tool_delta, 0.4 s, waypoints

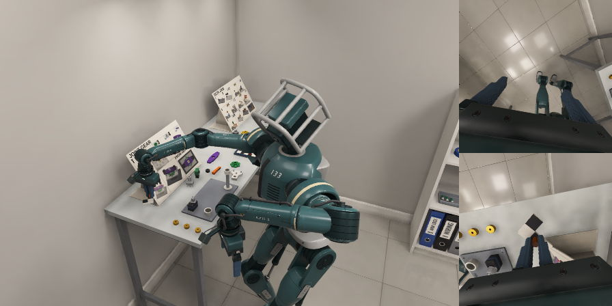R -399 981 1237, -1 100 -1, -92 0 40, 12. L -18 831 721, 0 100 0, -32 0 95, 110. Base. Camera 1096, -1 52 85, 100 3 0

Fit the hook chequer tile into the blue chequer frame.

R492496472500499585488 L500500500 B500500500
